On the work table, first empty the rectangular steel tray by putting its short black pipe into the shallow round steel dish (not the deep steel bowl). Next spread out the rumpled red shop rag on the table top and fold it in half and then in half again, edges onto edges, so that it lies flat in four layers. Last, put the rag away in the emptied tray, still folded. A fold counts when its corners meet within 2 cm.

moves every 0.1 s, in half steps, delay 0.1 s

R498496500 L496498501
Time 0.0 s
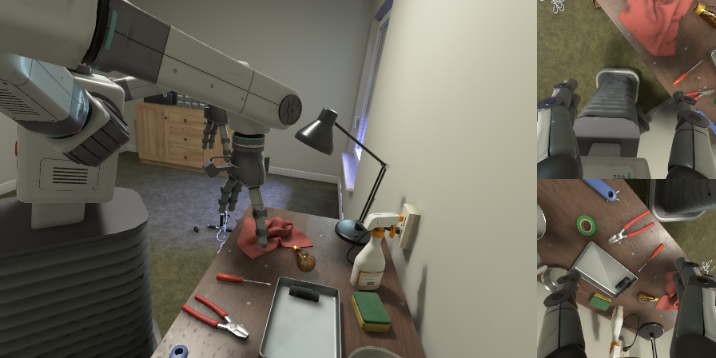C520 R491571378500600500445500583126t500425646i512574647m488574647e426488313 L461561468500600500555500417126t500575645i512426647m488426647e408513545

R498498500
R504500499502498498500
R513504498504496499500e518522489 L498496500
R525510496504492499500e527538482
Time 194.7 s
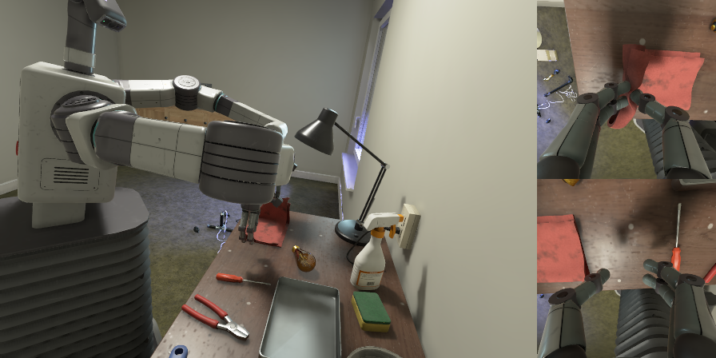C520 R494611433500600500478501402046t500468645i512531646m488531646e489528342 L511607495511599497478500402000t500514645i512498647m488497646e420524530

L488502474501500496500
L482508452499500494500
L481516436
L480526430
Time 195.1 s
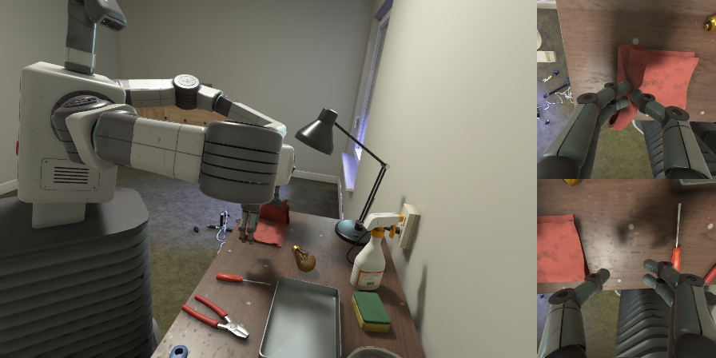C520 R494611433500600500478501402046t500468645i512531646m488531646e489528342 L510608490513599497479500402000t500514645i512498647m488497646e420523530

L482532430500500502500
L484534438501500504500
L486534449501500506500
L488532463501500506500
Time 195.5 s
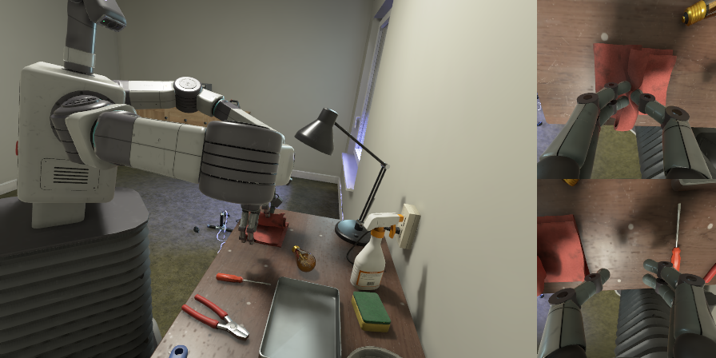C520 R494611433500600500478501402046t500468645i512531646m488531646e489528342 L506616474511599498479500402000t500514645i512498647m488497646e424527521

L491530472501500506500
L493522481501500504500
L496512487
L495504493
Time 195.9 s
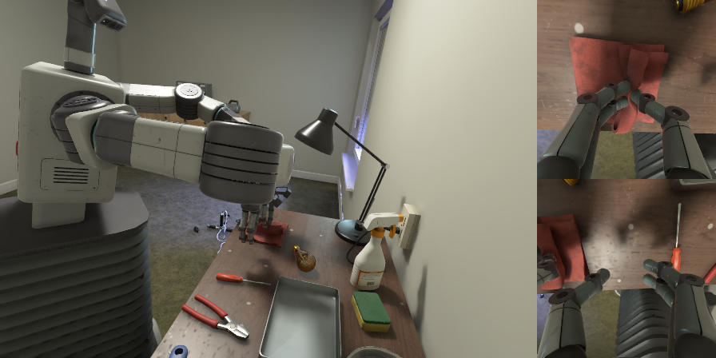C520 R494611433500600500478500402046t500468645i512531646m488531646e489528342 L505622469507600499479500402000t500514645i512498647m488497646e426531516

L496500497500500500500
hold
hold
hold
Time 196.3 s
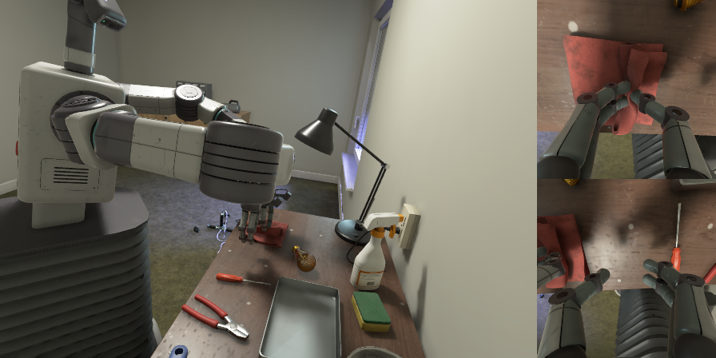C520 R494611433500600500478501402046t500468645i512531646m488531646e489528342 L505623468507600499479500402000t500514645i512498647m488497646e426532516

hold
hold
hold
L498496502
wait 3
Lt500476487i500518489m500517490
Lt500492495i500499496m500499497
Lt500512500i500480500m500479500
Lt500520501i500474500m500477500
Lt500522502i500471501m500472501
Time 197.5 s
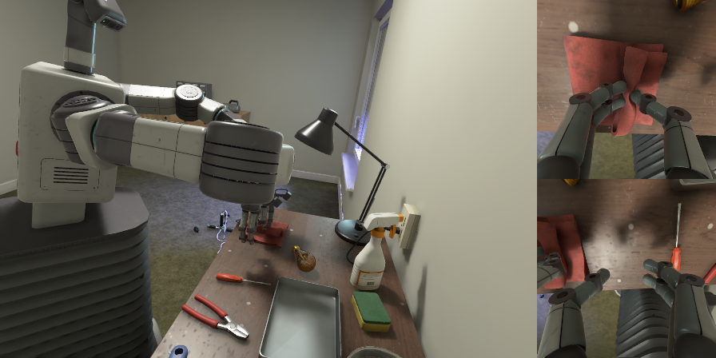C520 R494611433500600500478501402046t500468645i512531646m488531646e489528342 L505623468507600499479500402022t500522644i512483646m488483646e426532516

Lt500512501i500483500m500484501
Lt500504500i500493500m500492500
Lm500499500
Lt500499500i500501500
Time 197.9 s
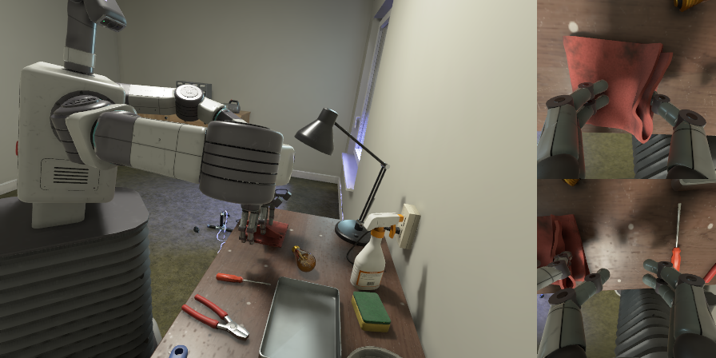C520 R494611433500600500478501402046t500468645i512531646m488531646e489528342 L505623468507600499479500402050t500534645i512467646m488467646e426532516

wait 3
L498496498
L497498495
L495498491
L494498489
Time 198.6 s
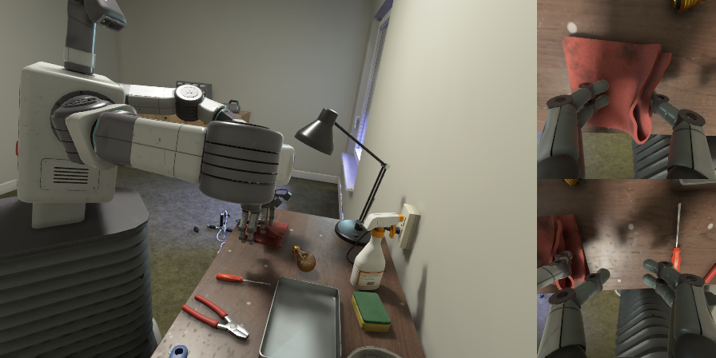C520 R494611433500600500478501402046t500468645i512531646m488531646e489528342 L505623467507600499479500402048t500533645i512468646m488468646e426532516

L493498485
L493498483
L493498481
L493498481
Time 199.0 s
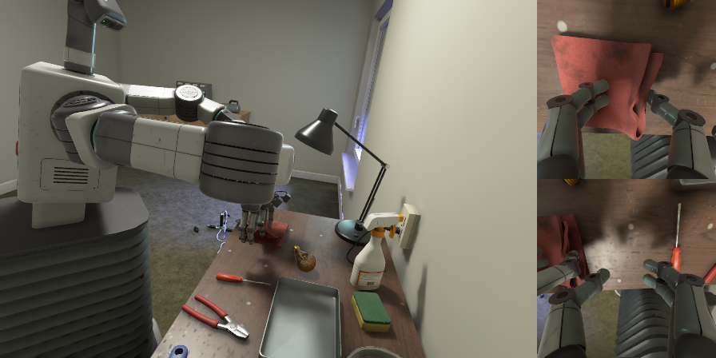C520 R494611433500600500478501402046t500468645i512531646m488531646e489528342 L504623464507600499479500402048t500533645i512468646m488468646e426532514

L491498480
L491496480
L493488483
L494478487e501506496
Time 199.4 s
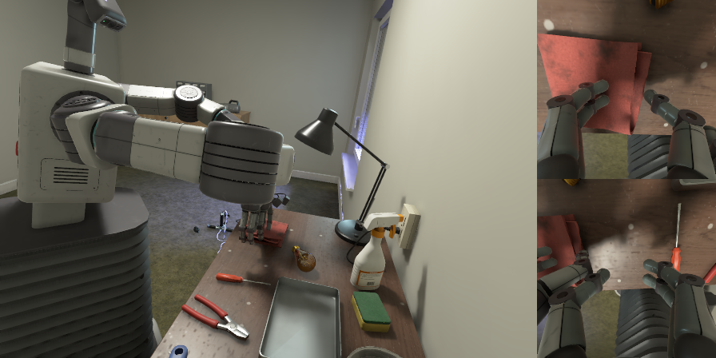C520 R494611433500600500478501402046t500468645i512531646m488531646e489528342 L503623460507600499479500402048t500533645i512468646m488468646e427532512

L495464495
L494454501
R501498504 L489448514
R505502509 L480450533
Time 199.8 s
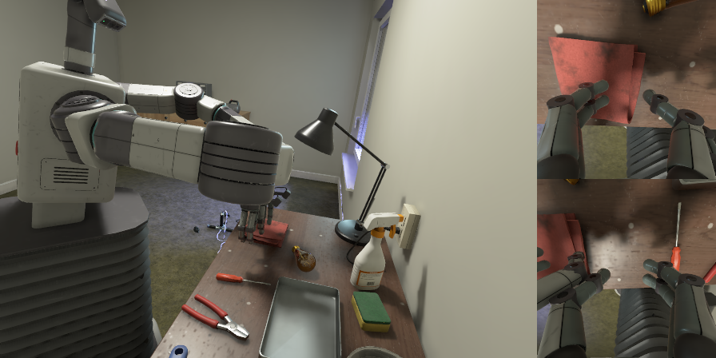C520 R493610433501600501479501402045t500469645i512531646m488531646e489528342 L503617460507600499479500402046t500531645i512468646m488468646e426530513

R507504515 L472456558t500503500
R509506520 L464464581
R506504523 L463468599t500505500
R504502523 L463472609t500501500
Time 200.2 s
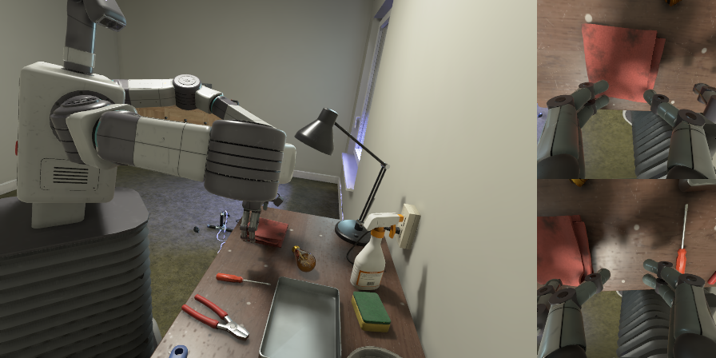C520 R495612436501600501479501402045t500469645i512531646m488531646e490528344 L498609473507600499479500402048t500533645i512468646m488468646e422523525

R504500521 L464474603
R504500521 L464474603t500499500e452480569
R507502530499500496500e516492539 L464474601e451482563
R512504539499500494500e519488552 L464476603e447488560
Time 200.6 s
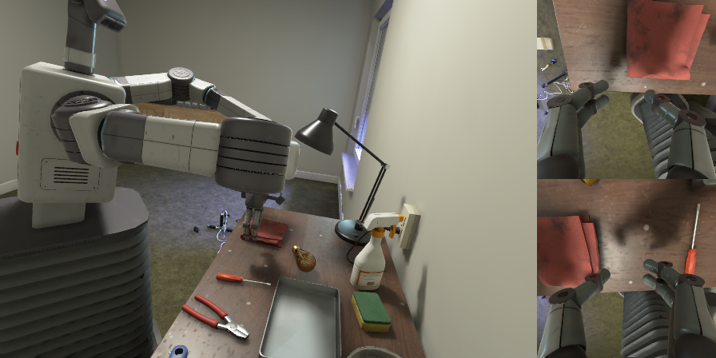C520 R497613442501600500478500402045t500468645i512531646m488531646e494527352 L490604498508600499479500402049t500534645i512468646m488468646e408517545

R514504549497500491500 L464474605e443490557
R513510553498500489500 L462476605
R514508557498500487500 L466474604
R515506555498500487500 L467476600
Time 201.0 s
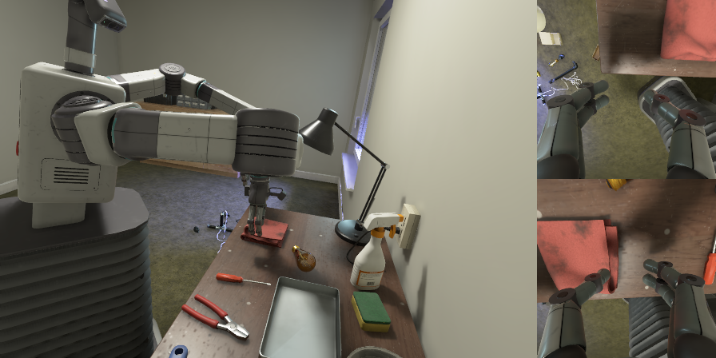C520 R500615451507600499478500402045t500468645i512531646m488531646e497526361 L484599517508600498479500402049t500534645i512468646m488468646e399515555

R513504545498500489500 L470480578
R509504532499500492500 L478484559
R505500517 L486490532
R501498506 L494494513
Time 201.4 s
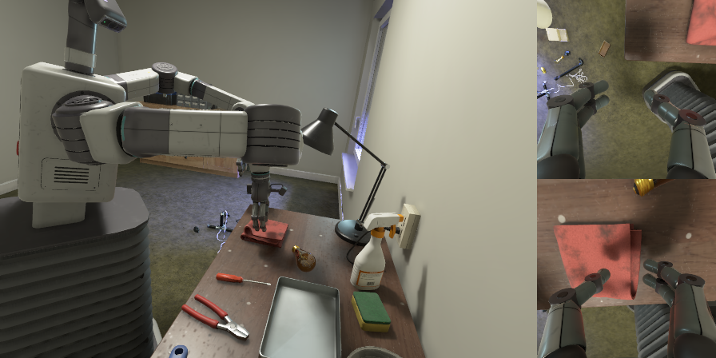C520 R503616460514599497478500402045t500468645i512531646m488531646e499525373 L478596533507600498479500402049t500533645i512468646m488468646e387515563

hold
hold
hold
hold
R504502499t500502500i500497500m500498500
